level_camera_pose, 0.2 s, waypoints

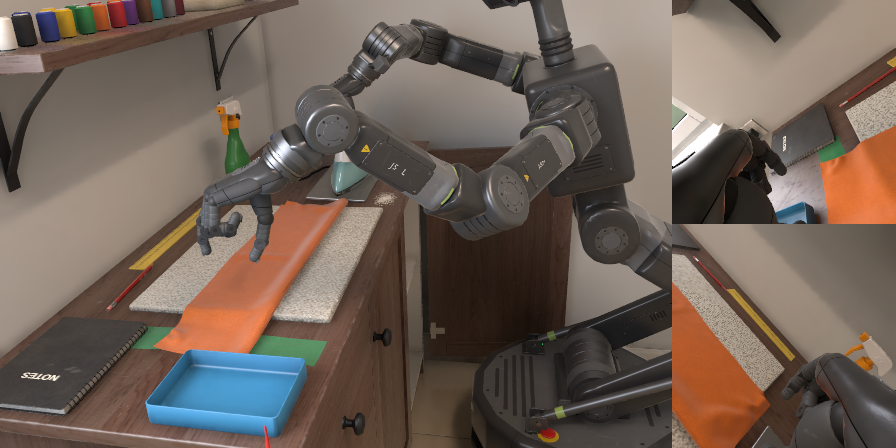R -38 345 1320, -12 99 -1, -99 -12 -7, 32, tips 15 15 124, 15 79 125, 6 43 74, -10 41 66, -22 39 60. L -170 349 790, -21 97 -8, 98 21 -3, 33, tips 15 -14 124, 15 -80 125, 6 -44 74, -10 -40 66, -22 -39 60. Camera 1301, -3 38 93, 100 7 0
R491586580488599499401488493032t500500500i500500500m500500500r500500500l500500500 L458587447479597492598521497033t500500500i500500500m500500500r500500500l500500500

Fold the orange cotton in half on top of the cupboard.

R502582579484599498402484490032l500500499 L469582446479598501597521490033t500501500i500499500
